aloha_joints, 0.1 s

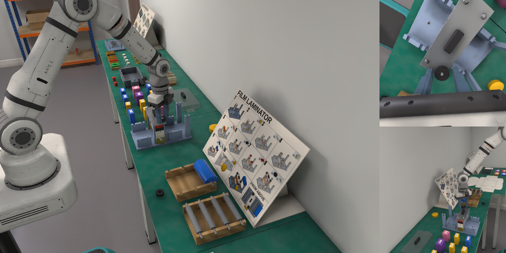R joints -16 34 108 0 38 73, 554 144 129, 0 0 -100, 84 55 0, 39. Torso joints 537. Base. Camera 205 -889 789, 35 76 -55, 90 -43 -3
[-0.284, 0.589, 1.881, 0.002, 0.668, 1.272, 0.35, 0.537, 0.000, 0.000, 0.000]

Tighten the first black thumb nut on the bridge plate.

[-0.283, 0.590, 1.879, 0.005, 0.671, 0.744, 0.35, 0.537, 0.000, 0.000, 0.000]
